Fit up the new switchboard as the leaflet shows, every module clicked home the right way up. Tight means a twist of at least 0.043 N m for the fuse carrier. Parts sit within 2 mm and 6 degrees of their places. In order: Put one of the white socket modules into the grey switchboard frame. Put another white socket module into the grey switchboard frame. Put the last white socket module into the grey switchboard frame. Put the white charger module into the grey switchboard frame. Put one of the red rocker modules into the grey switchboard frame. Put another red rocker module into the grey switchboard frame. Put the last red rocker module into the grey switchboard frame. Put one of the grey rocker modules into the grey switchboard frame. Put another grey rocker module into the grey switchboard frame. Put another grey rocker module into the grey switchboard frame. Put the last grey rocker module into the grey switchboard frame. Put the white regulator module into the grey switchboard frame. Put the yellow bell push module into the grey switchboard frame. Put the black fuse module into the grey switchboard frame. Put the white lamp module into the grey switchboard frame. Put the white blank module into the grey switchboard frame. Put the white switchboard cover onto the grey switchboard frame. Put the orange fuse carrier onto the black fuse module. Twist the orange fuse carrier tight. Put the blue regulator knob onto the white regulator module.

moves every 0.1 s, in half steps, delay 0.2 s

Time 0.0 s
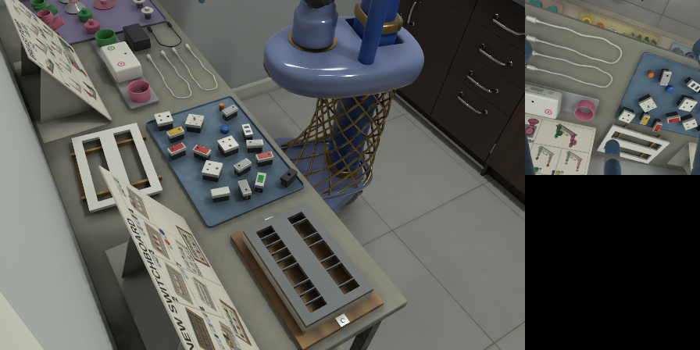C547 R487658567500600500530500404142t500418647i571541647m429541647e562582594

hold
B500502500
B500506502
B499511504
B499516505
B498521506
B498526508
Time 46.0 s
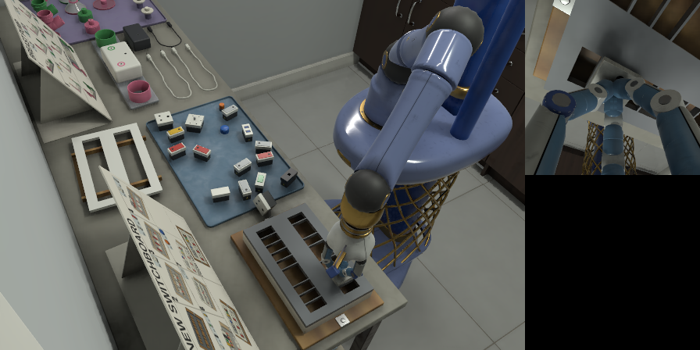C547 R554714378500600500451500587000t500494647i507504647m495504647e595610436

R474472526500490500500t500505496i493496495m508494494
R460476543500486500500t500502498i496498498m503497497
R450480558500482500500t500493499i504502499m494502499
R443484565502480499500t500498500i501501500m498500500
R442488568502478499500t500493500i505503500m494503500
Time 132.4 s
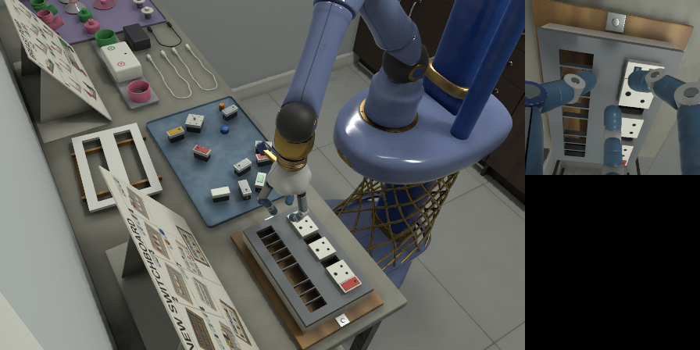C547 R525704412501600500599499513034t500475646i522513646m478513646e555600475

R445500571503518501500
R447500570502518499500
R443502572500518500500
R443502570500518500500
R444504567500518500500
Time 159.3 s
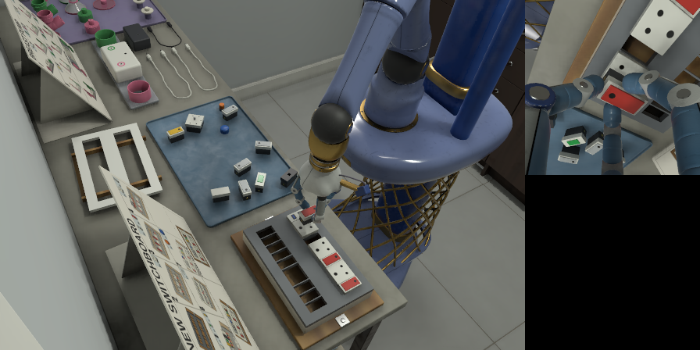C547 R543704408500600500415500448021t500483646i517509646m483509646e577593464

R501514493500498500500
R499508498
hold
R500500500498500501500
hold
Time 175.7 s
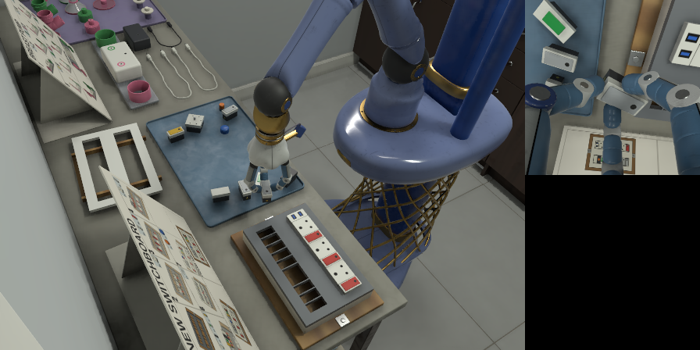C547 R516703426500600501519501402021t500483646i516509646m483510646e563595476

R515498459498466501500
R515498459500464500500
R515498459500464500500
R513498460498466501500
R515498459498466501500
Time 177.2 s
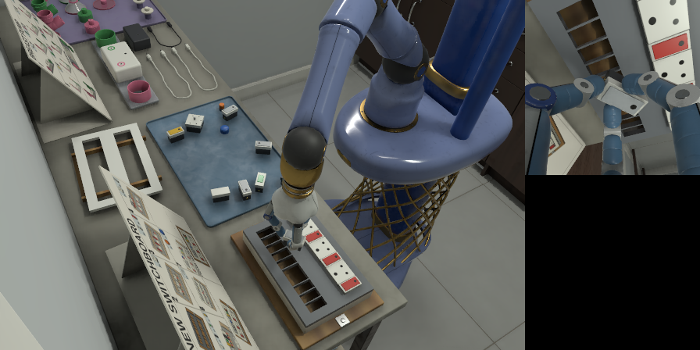C547 R528703391500600500594500465021t500483646i516509646m483510646e556606461

R515502459498466501500
R515502459500466500500
R514502461500466500500
R516502461498464501500t500504499m511497495
R515504459498466501500
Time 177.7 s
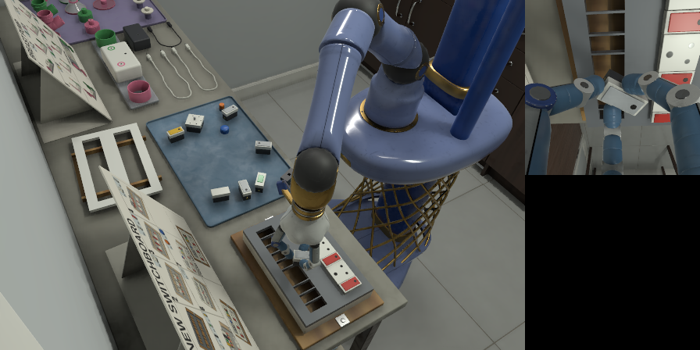C547 R532704379500600500600500498021t500483646i516509646m483510646e555613453

R514506457498466501500
R514506457498466501500
R515506459500466500500
R513510460500466500500
R511512465498472501500
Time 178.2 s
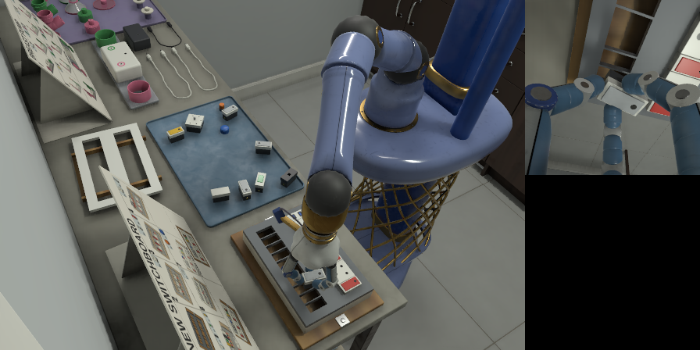C547 R536705368500600499595500532021t500483646i516509646m483510646e555621445

R508512473498478501500
R506514484498486501500
R503514492
R502508499500498500500
hold
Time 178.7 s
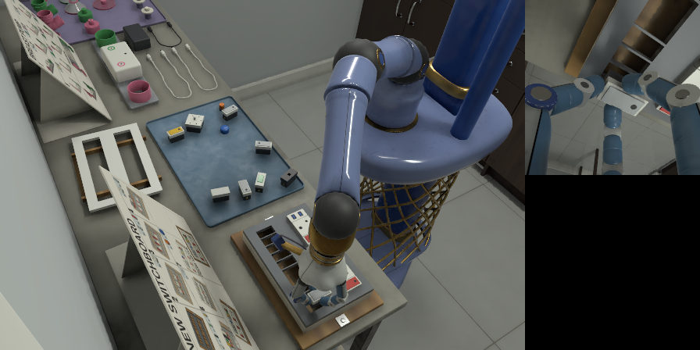C547 R539709360500600499586501551021t500483646i516509646m483510646e556629439

hold
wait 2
R497500499500502500500
R496500500499506498500
R496502500
R498502501500502500500
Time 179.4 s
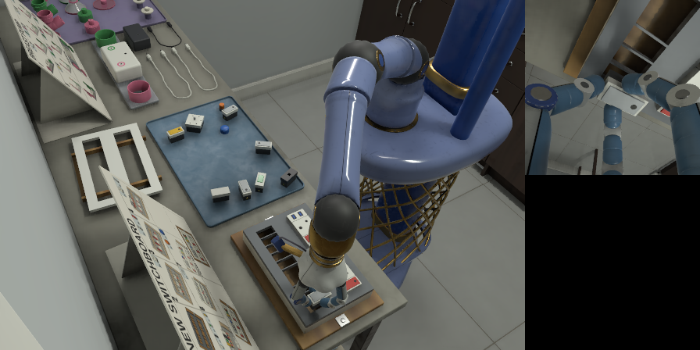C547 R538709360500600499586500551021t500483646i516509646m483510646e556630438

R500502500
R500504500
R498506501
R499506503
R501506502
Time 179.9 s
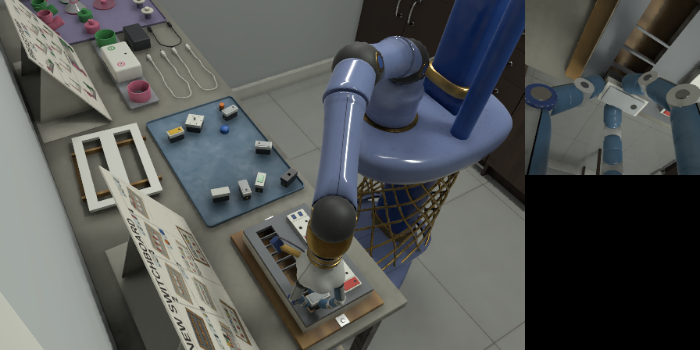C547 R538710360501600499587500549021t500483646i516509646m483510646e556630438

R500506500
R498508501i488497495
R498506501
R500500500t500503499
Rm511497496
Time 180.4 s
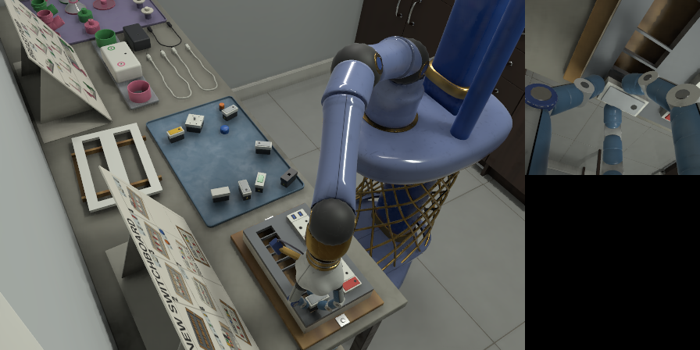C547 R538712360501600499587500549021t500483646i516509646m483510646e555631438

hold
hold
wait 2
Ri489497495m510497496
R498498501t500501499i495499498m505498498
Rt500499500i501500500m499500500
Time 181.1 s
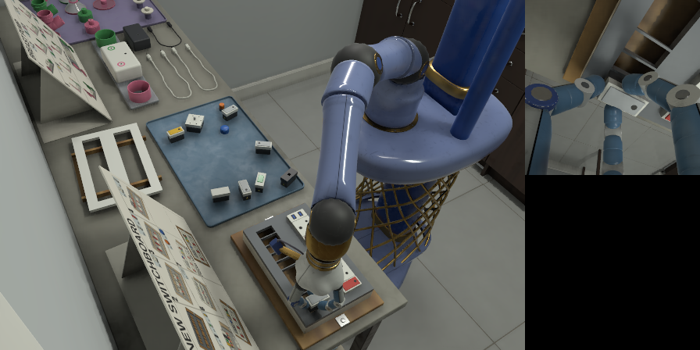C547 R538712360501600499587500549021t500483646i516510646m483511646e555631438

Rm499501500
Rt500498500i501501500m499501500
Rt500497500i502501500m499501500
Rt500496500i503502500m497502500
Rt500494500i504502500m495503500
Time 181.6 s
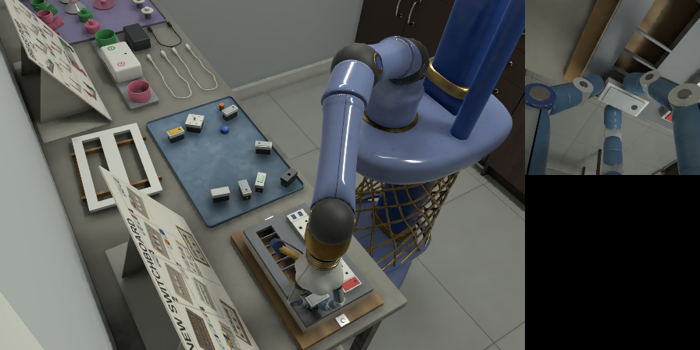C547 R538712360501600499587500549025t500482646i518510647m481512646e555631438

Rm496502500
Rt500496500m499500500
hold
R500496500
R500494500
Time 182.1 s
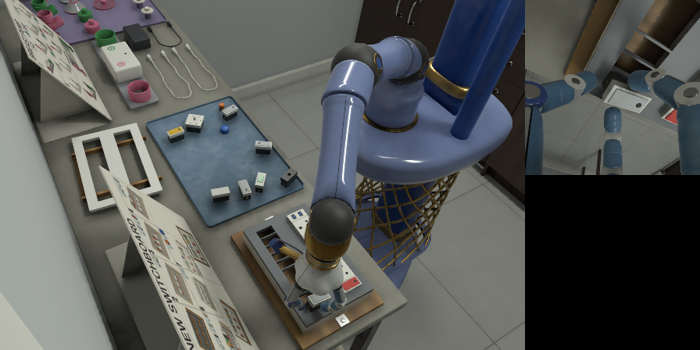C547 R538712360501600499587500549035t500475646i522513647m477514646e555631438

hold
hold
R503488503
R509480505
R516480508
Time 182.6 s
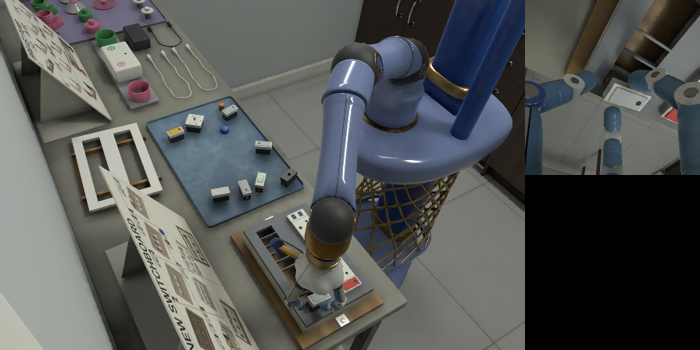C547 R538711360501600499587500549035t500474646i522513647m477513646e555631438

R520486511502500499500
R512492508
hold
hold
Rt500502500i497498500m502499500
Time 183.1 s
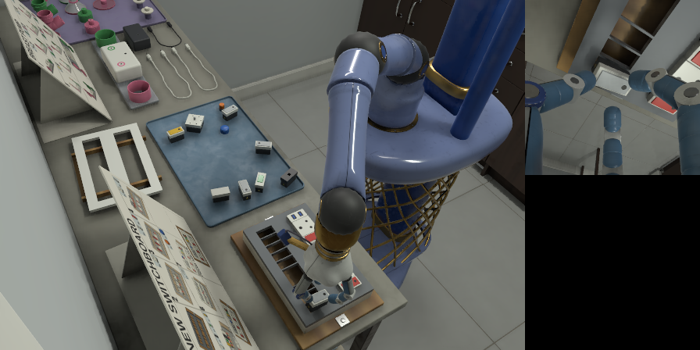C547 R541707362501600500587500549035t500474646i522513647m477513646e556626440

Rt500504500i495497500m504498500
hold
Rt500504500i495497500m504498500
Rt500504501i495497500m504498501
Rt500504501i495497500
Rt500505500i495497500m504497500
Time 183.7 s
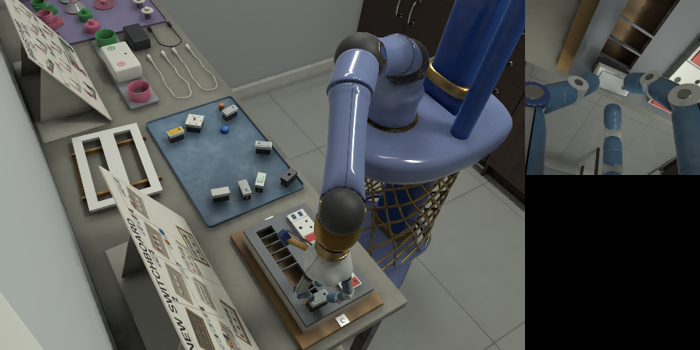C547 R541707362501600500587499549026t500478646i517510647m481511646e556626440

Rt500506500i495497500m505497500
Rt500506500i495497500m505497500
Rt500505500i495497500m505497500
Rt500506500i495497500m505497500
Rt500506499i495497499m506497499
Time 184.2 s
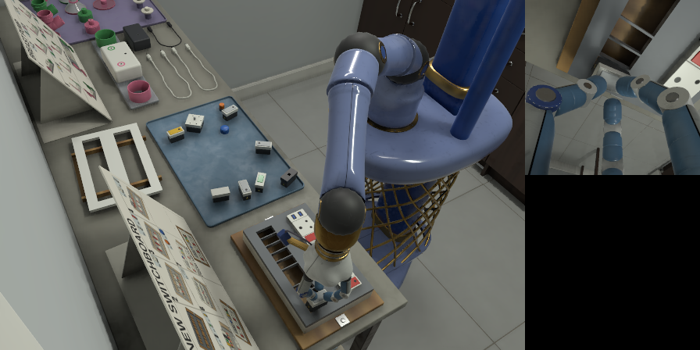C547 R541707362501600500587499549011t500486647i510506647m487508647e556626440

Rt500506499m505497499
Rt500505499m505497499
Rt500503499i495497498m504498498
Rt500507497i490494495m508495495
Rt500509495i487492492m511494493
hold
